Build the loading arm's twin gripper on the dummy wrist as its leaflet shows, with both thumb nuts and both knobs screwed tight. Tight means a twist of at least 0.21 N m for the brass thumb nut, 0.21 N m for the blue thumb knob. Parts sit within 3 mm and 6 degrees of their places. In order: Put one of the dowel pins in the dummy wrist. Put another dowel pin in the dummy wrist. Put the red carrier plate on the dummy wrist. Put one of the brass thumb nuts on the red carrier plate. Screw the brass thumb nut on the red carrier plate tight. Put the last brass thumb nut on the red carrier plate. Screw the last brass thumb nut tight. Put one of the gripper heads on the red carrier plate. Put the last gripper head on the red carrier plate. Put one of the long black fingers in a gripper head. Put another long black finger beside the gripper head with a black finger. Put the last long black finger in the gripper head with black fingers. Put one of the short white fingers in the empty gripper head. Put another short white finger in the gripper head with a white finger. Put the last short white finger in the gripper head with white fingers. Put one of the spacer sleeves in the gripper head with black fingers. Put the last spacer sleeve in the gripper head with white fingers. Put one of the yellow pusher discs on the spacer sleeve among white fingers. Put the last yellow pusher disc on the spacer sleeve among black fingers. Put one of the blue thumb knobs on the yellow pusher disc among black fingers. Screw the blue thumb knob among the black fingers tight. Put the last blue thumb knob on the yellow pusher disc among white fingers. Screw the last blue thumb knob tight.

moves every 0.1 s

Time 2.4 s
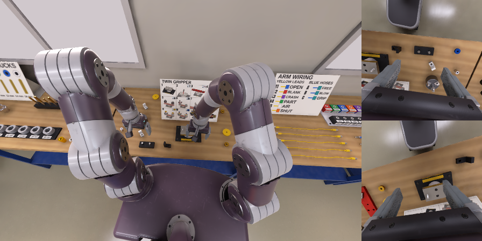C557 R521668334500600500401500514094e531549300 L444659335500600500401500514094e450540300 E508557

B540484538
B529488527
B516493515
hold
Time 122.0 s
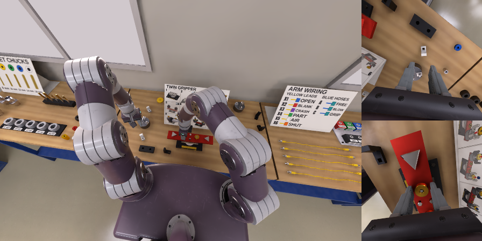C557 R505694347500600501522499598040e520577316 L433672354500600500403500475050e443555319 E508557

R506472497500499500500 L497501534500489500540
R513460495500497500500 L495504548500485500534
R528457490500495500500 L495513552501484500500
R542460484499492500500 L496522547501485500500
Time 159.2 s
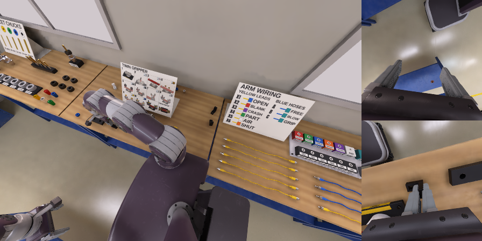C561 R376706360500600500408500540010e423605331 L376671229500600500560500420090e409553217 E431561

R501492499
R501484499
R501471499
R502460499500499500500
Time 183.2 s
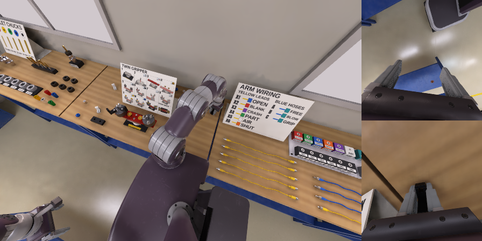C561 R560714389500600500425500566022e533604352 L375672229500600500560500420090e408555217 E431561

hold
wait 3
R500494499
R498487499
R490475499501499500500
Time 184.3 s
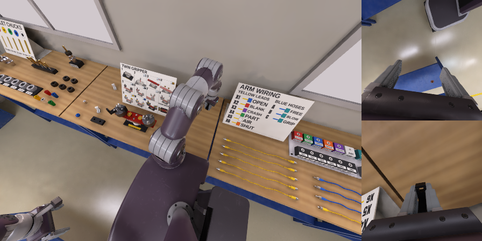C561 R544695389501600501420500560022e523583351 L375672229500600500560500420090e408555217 E431561

R431453498499489501500
R430454499499490501500
R431456499499490501500
R430462498499489502500
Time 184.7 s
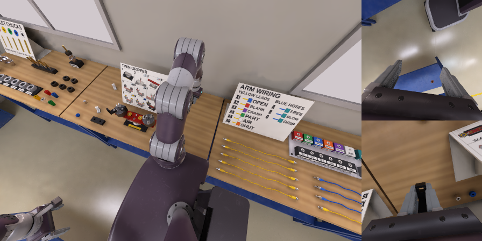C561 R515676389501600501412501547022e503563347 L375672229500600500560500420090e408555217 E431561

R431471497499489502500
R430481498500489501500
R430490499500489501500
R429496498500489501500
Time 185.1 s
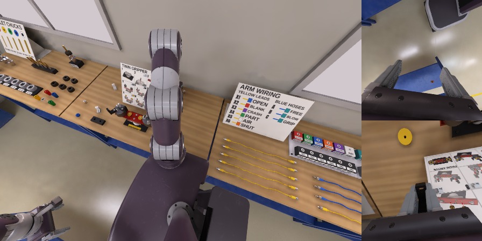C561 R485668388501600500405501532022e486557344 L375672229500600500560500420090e408555217 E431561

R431498498500489501500
R431499497500489501500
R430498497500489502500
R431497497500489502500
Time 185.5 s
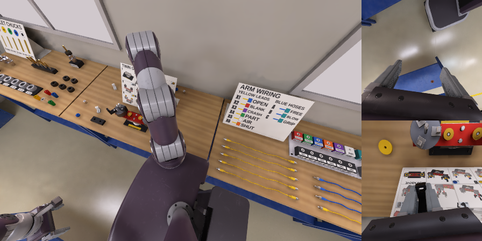C561 R456668387501600500401501516022e470559343 L375672229500600500560500420090e408555217 E431561

R432497497500489501500
R431498498500490501500
R430498498500490501500
R430498498501489501500
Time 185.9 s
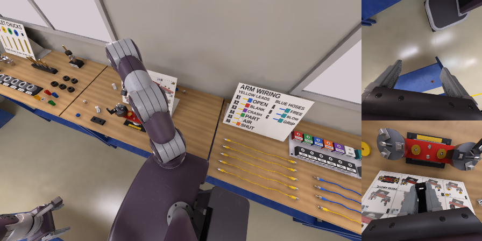C561 R427667387501600499400501501022e455565342 L375672229500600500560500420090e409555217 E431561

R430499498501489501500
R436503499500490502500
R446509499500492502500
R462517499501494501500
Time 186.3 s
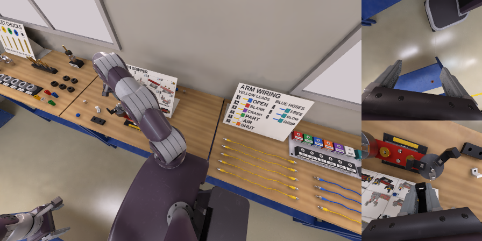C561 R400669387500600499401500487022e441578342 L376672229500600500560500420090e409555217 E431561

R477522499501496501500
R490519499
R497513499
R500506498
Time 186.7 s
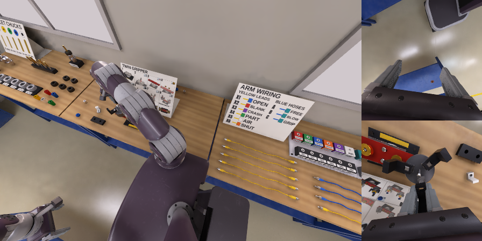C561 R394678387500600500401500484022e436587343 L376672229500600500560500420090e409554217 E431561

hold
hold
hold
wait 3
R502498499
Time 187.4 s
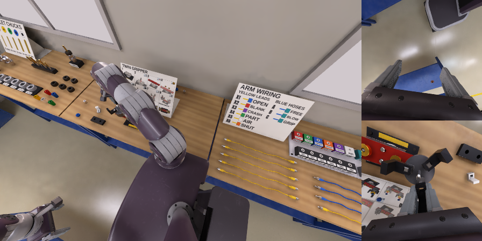C561 R393678387500600500401500484022e436587343 L376672229500600500560500420090e409555217 E431561

hold
hold
hold
R500499499
R500502499
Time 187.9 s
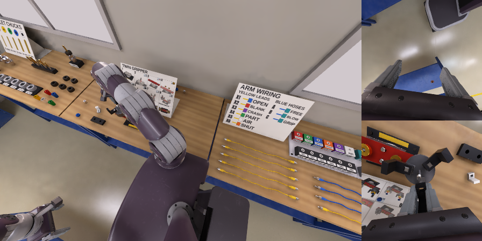C561 R394679387500600500401500484022e436587343 L376672229500600500560500420090e409555217 E431561

R500503499
R501503499
R501502499
R501502499500501500500
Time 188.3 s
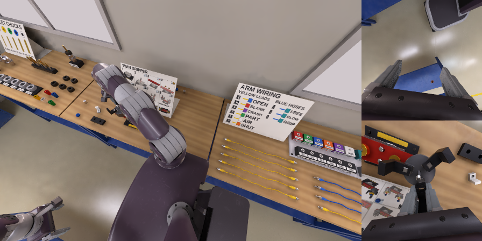C561 R393681387500600500401500484022e436588343 L376672229500600500560500420090e409555217 E431561

R501502499
R501503499
R501503498
R501504498
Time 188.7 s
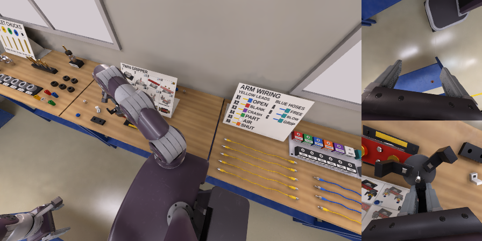C561 R394682387500600500401500484022e436590344 L376672229500600500560500420090e409555217 E431561

R501504498
R501503498
R501502499
R501501498
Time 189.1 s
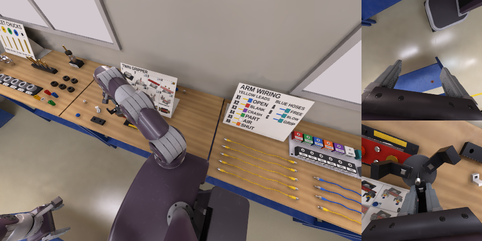C561 R393685387500600500401500484022e435591344 L376672229500600500560500420090e409554217 E431561

R501500498
hold
hold
R501500498500500500514
R501499499500500500507
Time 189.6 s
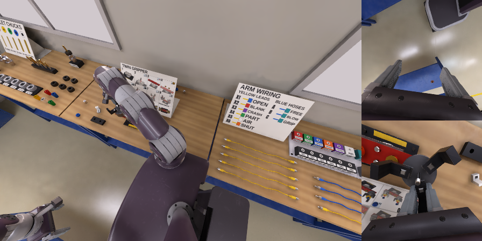C561 R393685387500600500401500484035e435592344 L376672229500600500560500420090e409555217 E431561

hold
hold
hold
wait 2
R501492498
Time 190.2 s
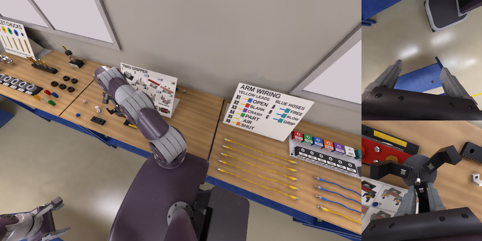C561 R394684387500600500401500484029e435592344 L376672229500600500560500420090e409554217 E431561

R501484498
R501472499
R502463498
R508465493500501500500
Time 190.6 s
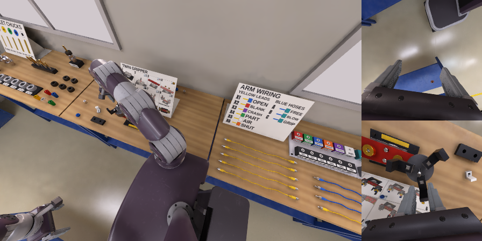C561 R394672386499600500401499484029e437584343 L376672229500600500560500420090e409555217 E431561

R516473487500504500500
R530485478500508500500
R544493471499511499500
R554497468499513499500
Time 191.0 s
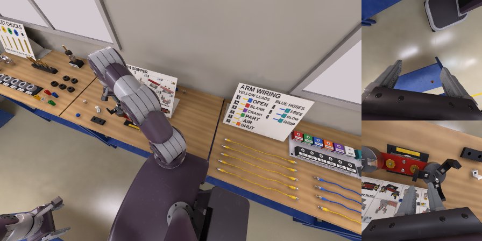C561 R408667377499600500400499497029e444568337 L376672229500600500560500420090e409555217 E431561

R559498469499514499500
R562498473499515499500
R563499479499515499500
R563500484499515499500
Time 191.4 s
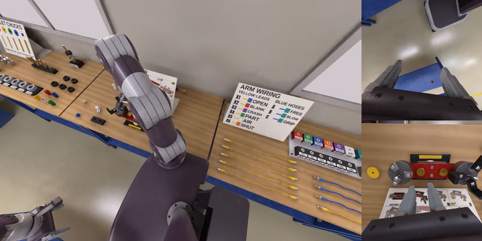C561 R434667367499600500402499519029e457555332 L375672229500600500560500420090e409555218 E431561

R565502489500515499500
R565506495500515499500
R566511500499515499500
R567519506499515499500
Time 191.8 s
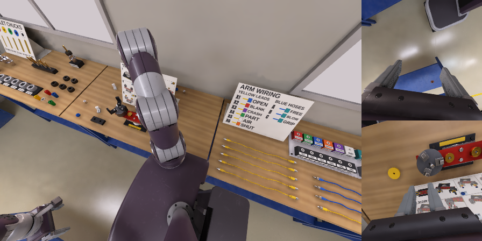C561 R462670366499600500408499540029e472552333 L375672229500600500560500420090e408555218 E431561

R566525511500515499500
R563524515500514498500
R559521517500513498500
R544515513501510499500
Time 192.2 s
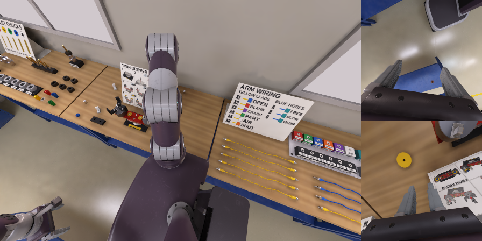C561 R486680373499600499418499558029e486559342 L375672229500600500560500420090e408555217 E431561

R528509508501506499500
R513503503
hold
R501499499
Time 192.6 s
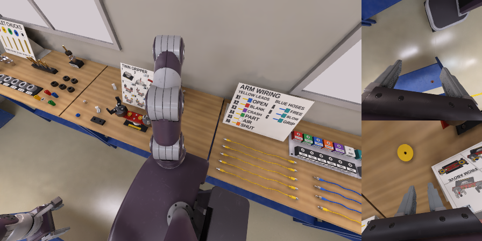C561 R491682375499600500420500560029e490561345 L375672229500600500560500420090e408555217 E431561

hold
hold
B503500500
B508500500
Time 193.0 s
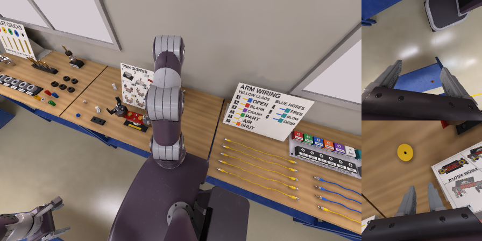C561 R491682375499600500420500560029e490561345 L375672229500600500560500420090e408555217 E431561

B514500500
R498500500 B520500500
B526500500
B531500500
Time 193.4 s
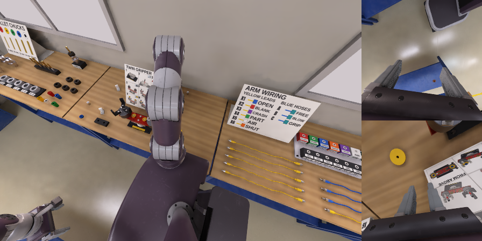C561 R491682375499600500420500560029e492562344 L375672229500600500560500420090e409555217 E431561

B537500500
B541500500
B546500500
B551500500
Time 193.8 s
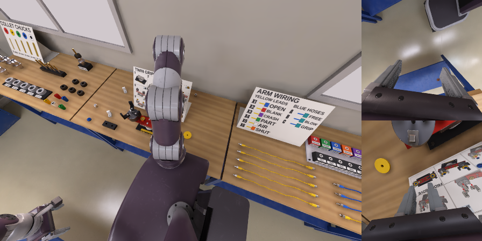C561 R491682375499600500420500560029e492562344 L375672229500600500560500420090e410555217 E431561

B554500500
B558500500
B562500500
B564500500
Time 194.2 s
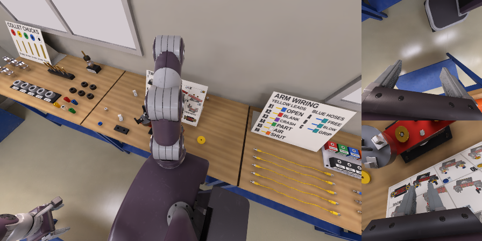C561 R491682375499600500420500560029e493562344 L375672229500600500560500420090e411555216 E431561

B567500500
B568500500
B571500500
B571500500
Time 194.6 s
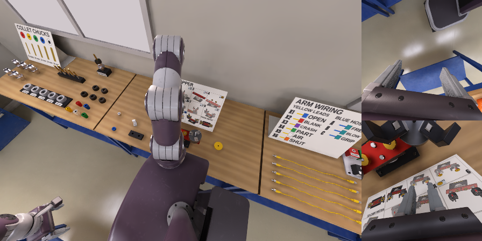C561 R491682375500600500420500560029e494562343 L375672229500600500560500420090e412555216 E431561

B571500500
B572500500
B570500500
B570500500
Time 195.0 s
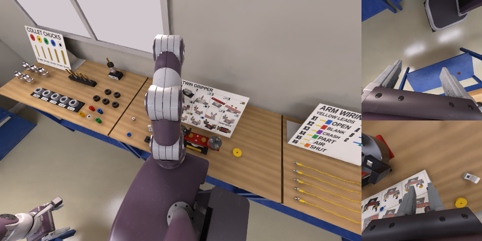C561 R492682375500600500420500560029e494562343 L375672229500600500560500420090e412555216 E431561

B568500500
B567500500
B564500500
B561500500
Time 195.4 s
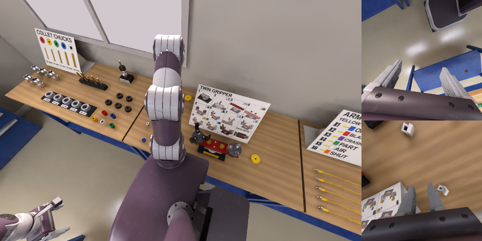C561 R492682375500600500420500560029e494562343 L376672229500600500560500420090e412555216 E431561

B558500500
B555500500
B550500500
B545500500
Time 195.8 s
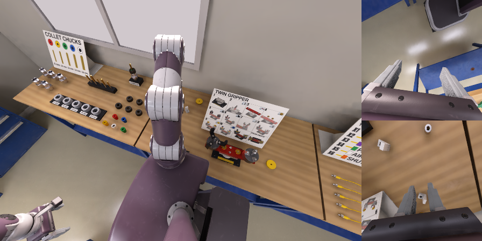C561 R492682374500600500420500560029e494562343 L376672229500600500560500420090e412555216 E431561

B541500500
B537500500
B530500500
B525500500
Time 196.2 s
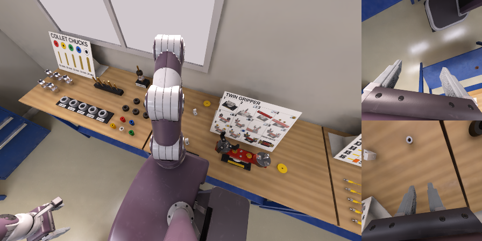C561 R492682374500600500420500560029e493562344 L376672229500600500560500420090e411555216 E431561

B520500500
B514500500
B507500500
hold
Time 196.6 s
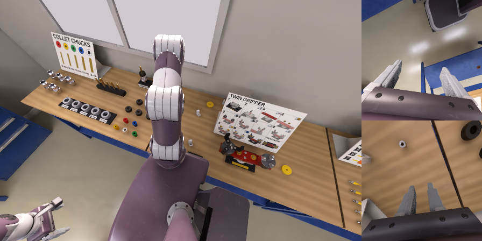C561 R492682374500600500420500560029e492562344 L376672229500600500560500420090e409555217 E431561

hold
hold
hold
hold
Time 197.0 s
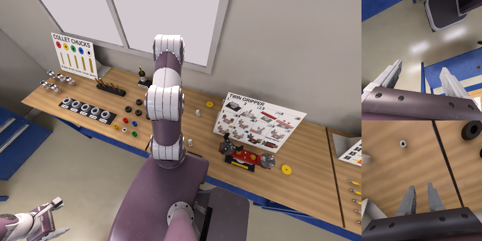C561 R491682375500600500420500560029e490562345 L375672229500600500560500420090e408555217 E431561

R506500502501500499500
R516502506501499498500
R529504513502498496500
R541507521503497494500
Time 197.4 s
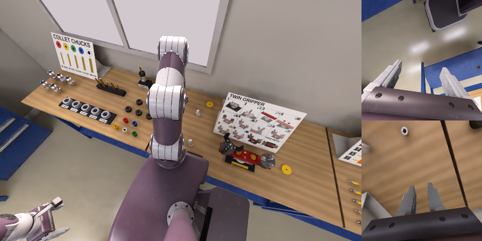C561 R500684379504600502419502558029e494563346 L375672229500600500560500420090e408555218 E431561

R550510526503496492500
R555512529504495490500
R557512529504495490500
R557511529504496490500
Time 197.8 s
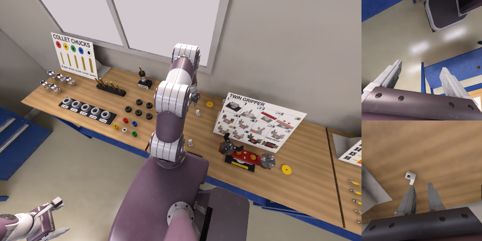C561 R523689392515599507416510553029e503572351 L375672229500600500560500420090e408555217 E431561

R556510529504496490500
R556511529504496489500
R557511530504495489500
R557511530504495489500
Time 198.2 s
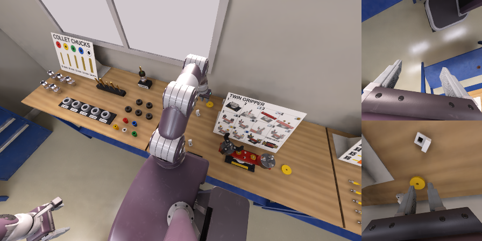C561 R547695405528595513414519548029e513585355 L375672229500600500560500420090e408555217 E431561

R557510527503496490500
R556508523503497491503
R552506515503498493500
R547505508502498495500
